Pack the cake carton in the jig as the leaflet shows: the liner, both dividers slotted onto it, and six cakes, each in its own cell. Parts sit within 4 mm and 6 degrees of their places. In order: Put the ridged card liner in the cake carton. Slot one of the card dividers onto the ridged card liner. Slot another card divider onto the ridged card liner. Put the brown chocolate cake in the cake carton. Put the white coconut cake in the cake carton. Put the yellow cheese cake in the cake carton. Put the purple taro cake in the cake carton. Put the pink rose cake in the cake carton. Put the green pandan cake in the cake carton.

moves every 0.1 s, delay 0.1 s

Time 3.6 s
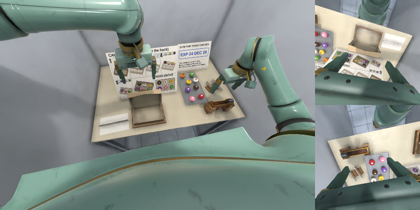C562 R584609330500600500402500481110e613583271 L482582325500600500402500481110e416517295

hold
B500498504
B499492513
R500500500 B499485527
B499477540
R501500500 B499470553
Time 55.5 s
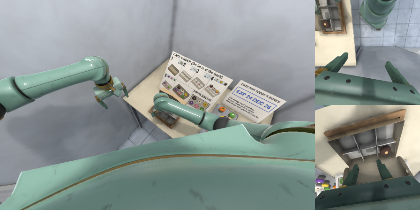C562 R525659328528590533425499566052e575605274 L447621322503600495419499441110e389555279

R542493464500504499500e540499470
R545495467499505500500e542494472
R548497471499506500500e544488476
R552500479499507500500e545481482
R555503488499507500500e545476488
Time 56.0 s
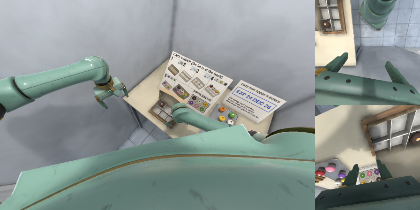C561 R544656312529591531429499571052e592602263 L447621322503600495419499441110e389555279

R555505496498508500500e542472494
R555506501498508501500
R556505504499508501500
R557505502499508501500
R556503500499508501500
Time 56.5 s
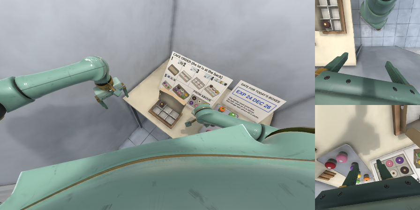C562 R573658310532592525440500580052e613588259 L447621322503600495419499441110e389555279

R556502499499508501500
R556503499499508501500e525461502
R555504498499507501500
R554505499500506500500
R553506500500505500500
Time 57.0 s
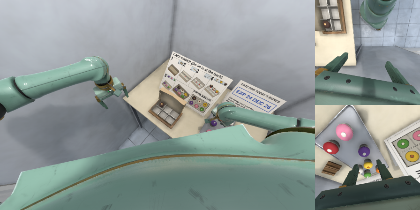C562 R604661309533593518452500588052e629566259 L447621322503600495419499441110e389555279

R549507500
R542507500
R530506500
R517504499
R508501499500500500500
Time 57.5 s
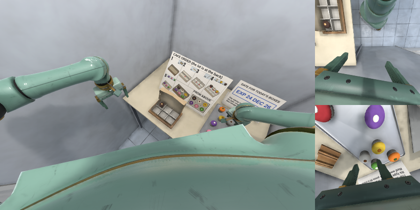C562 R625664309534593517455500589052e631559259 L447621322503600495419499441110e389555279

R504501499
hold
hold
hold
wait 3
R500499501
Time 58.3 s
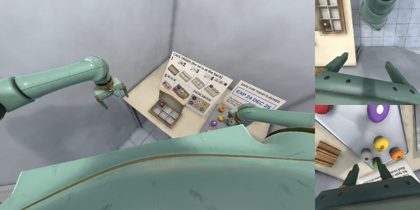C562 R627665309534593517455500590052e631559259 L447621322503600495419499441110e389555279

hold
hold
hold
R500509499
R500517500
R501518500
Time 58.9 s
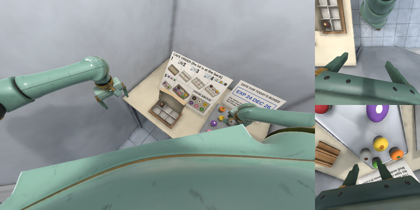C562 R627666309534593517455500590052e631560259 L447621322503600495419499441110e389555279

R501512500
R500507499
R499504499
hold
hold
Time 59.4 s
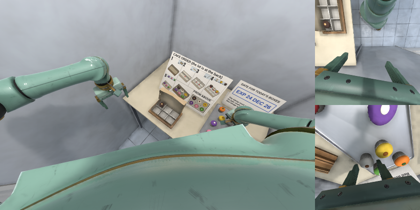C562 R627672309534593517455500590052e629566257 L447621322503600495419499441110e389555279

R500500500
hold
R500500500500500500485
hold
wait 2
R500498499
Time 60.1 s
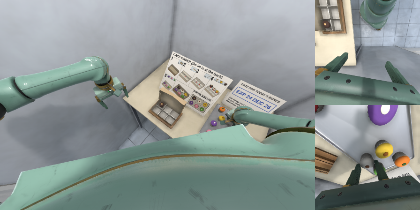C562 R627672309534593517455500590040e629566257 L447621322503600495419499441110e389555279

R500491499
R499480500
R492467499
R482459497
R468463496500499500500
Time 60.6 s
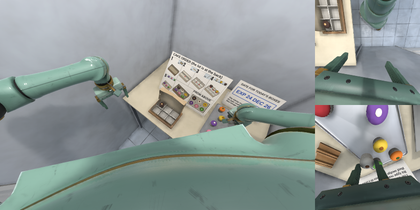C562 R624660309534593517455500589040e632555260 L447621322503600495419499441110e389555279

R457473495499497500500
R448484495499496500500
R444493496500495500500
R443499499500495500500
R443501502500494500500e479548499
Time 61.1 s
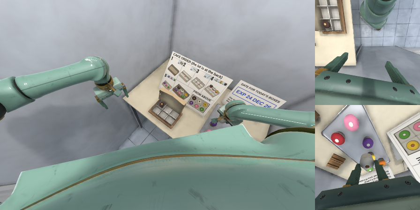C562 R601652307533593519450500586040e631559259 L447621322503600495419499441110e389555279

R442501503500493500500
R443501504500493500500
R443502504500493500500
R443503504500492500500
R443503502500492500500
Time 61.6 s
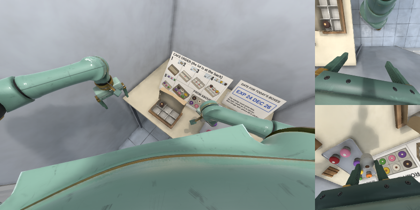C562 R569653309530593523438501579040e613588261 L447621322503600495419499441110e389555279

R443502501500492500500e458532507
R443502503501493501500e457528510
R445503507501493501500e455524512
R447504514500493500500e454520516
R450503523500493500500
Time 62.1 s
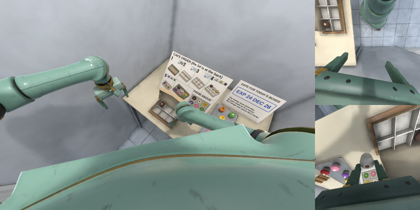C561 R540655313527593526428501570040e589603266 L447621322503600495419499441110e389555279

R455505532500494501500
R460508538500495501500
R469511540e468494532
R478512537500498501500
R490511526
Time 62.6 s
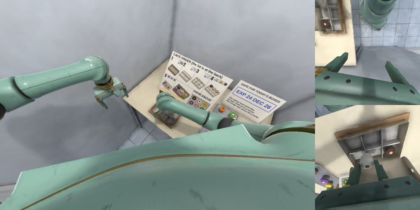C562 R521660332525593528424501564040e570603281 L447621322503600495419499441110e389555279

R498509514501499501500
R502506506
R501503503
R500501501
hold
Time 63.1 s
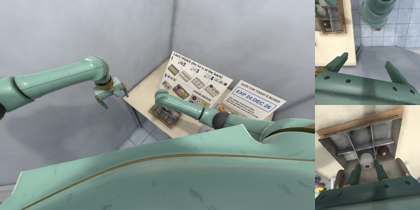C562 R520663336524593529423500564040e568602284 L447621322503600495419499441110e389555279

hold
hold
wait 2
R501500499
hold
hold
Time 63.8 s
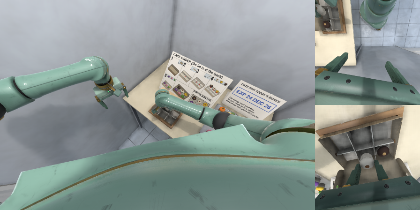C562 R521663336524593529423500564040e569602284 L447621322503600495419499441110e389555279

hold
R501505501
R502510503
R502514503
R501515501
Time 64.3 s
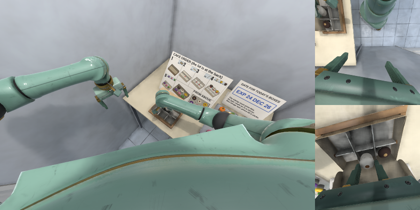C562 R521666337524593529423500564040e568601284 L447621322503600495419499441110e389555279

R500512499
R500508498
R500504499
R500503499
hold
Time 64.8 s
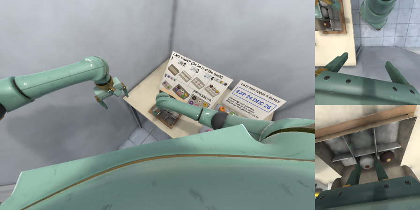C562 R521671337524593529423500564040e567602284 L447621322503600495419499441110e389555279

hold
hold
R500499500500500500504
hold
hold
hold
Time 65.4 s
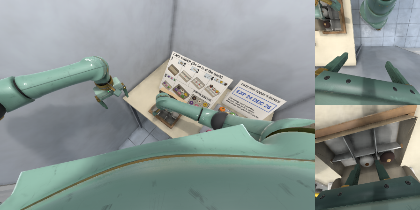C562 R521671337524593529423500564044e567602284 L447621322503600495419499441110e389555279

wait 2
R500492500
R501483498e507498501
R505476490
R510475481
R519478469
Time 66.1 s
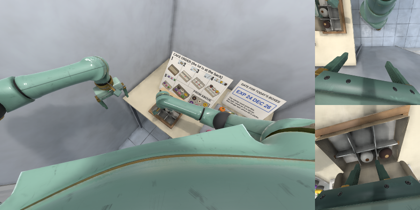C562 R522664334524593529423500564044e572602281 L447621322503600495419499441110e389555279

R527482462500500500508
R535488461500500499500e539500473
R540493464e542494476
R545497470500501499500e546487480
R549499478501501499500e547481483
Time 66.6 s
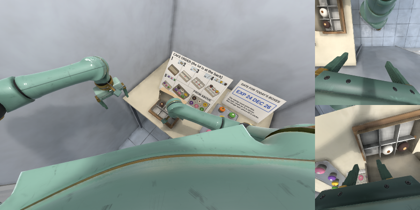C562 R538656316524593530423499563052e593600269 L447621322503600495419499441110e389555279

R552502487e546475488
R553504494500500498500e544470493
R554506500500500498500e540467497
R554507504501500499500
R554507506501500499500
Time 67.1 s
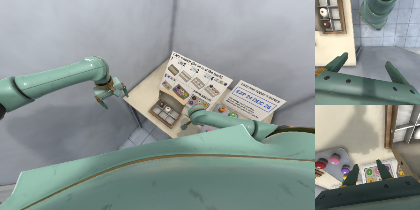C561 R562658311525592531423500564052e611589265 L447621322503600495419499441110e389555279

R554507507501500499500
R554507507502500499500
R554506507502500499500
R553506506501500499500
R551507507
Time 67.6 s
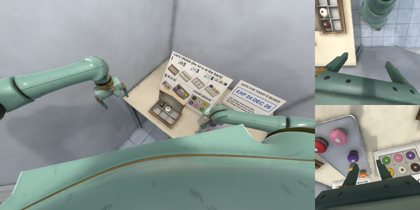C562 R590662315527590533423500564052e625571263 L447621322503600495419499441110e389555279

R548507507
R543506506
R531504503
R517502501
R508501500
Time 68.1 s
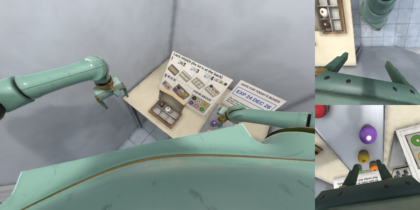C562 R614665318527590533423500564052e630561263 L447621322503600495419499441110e389555279

R504500499
hold
hold
hold
R500507499
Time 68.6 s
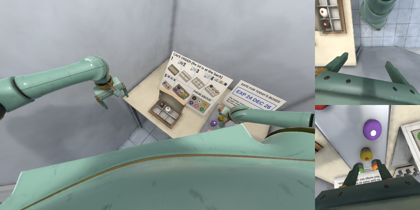C562 R615665318527590533423500564052e630561263 L447621322503600495419499441110e389555279

R500513499501500499500e495511501
R500514499
R500510499
R499507499
R499504500
